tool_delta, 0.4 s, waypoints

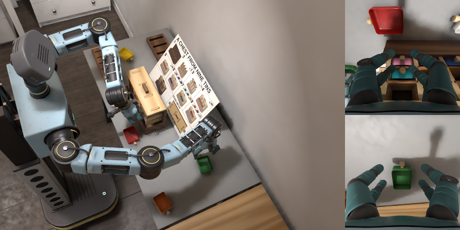R 246 1284 573, 2 100 -6, 95 0 30, 71, tips 19 -44 131, 19 43 131, -19 43 131, -19 -43 131. L -68 1236 717, 32 94 14, -42 0 91, 27, tips 19 21 131, 19 -21 131, -19 -22 131, -19 21 131. Base. Camera 1352, 7 86 51, 100 -8 0

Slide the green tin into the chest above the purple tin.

R500500500500500500501t500500500i500500500m500500500r500500500 L519542449497505476544t500522500i500478500m500478500r500522500 B500500500
